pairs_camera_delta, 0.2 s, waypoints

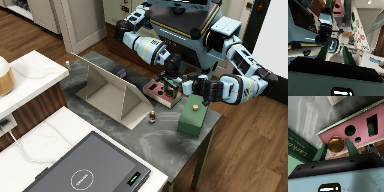R 140 -15 1392, 0 72 70, -62 -55 56, 58. L 158 -71 1132, -46 -25 85, -86 36 -36, 45. Base. Camera 1022, 0 -71 -70

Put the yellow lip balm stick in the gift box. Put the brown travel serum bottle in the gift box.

R: position x=+0 y=-6 z=-6 | L: position x=+0 y=+0 z=+0 | base forward=+0 left=+0 turn_left=+0.0
